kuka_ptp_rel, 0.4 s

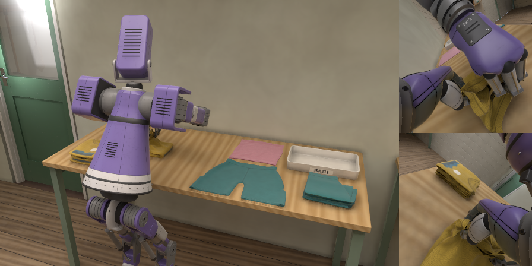R joints 88 4 -86 84 75 -58 -19, 401 174 70, 1 -9 -100, -9 99 -9, 5, tips 16 39 122, 21 59 125, 4 59 124, -13 56 122. L joints 79 49 -69 82 107 -62 -68, 503 175 71, 1 -7 -100, -8 99 -7, 4, tips 16 -40 123, 22 -60 125, 4 -58 125, -12 -54 122. Torso joints 456. Base. Camera -1122 -771 879, 85 34 -39, 37 -93 -1

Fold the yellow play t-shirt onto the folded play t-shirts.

R: PTP_REL {A1 -0.48, A2 -2.03, A3 -2.51, A4 -3.27, A5 -0.76, A6 1.72, A7 -0.37}
R: GRIP(0.0)
L: PTP_REL {A1 -1.59, A2 -0.96, A3 0.29, A4 -3.20, A5 0.41, A6 0.31, A7 -3.34}
L: GRIP(0.0)
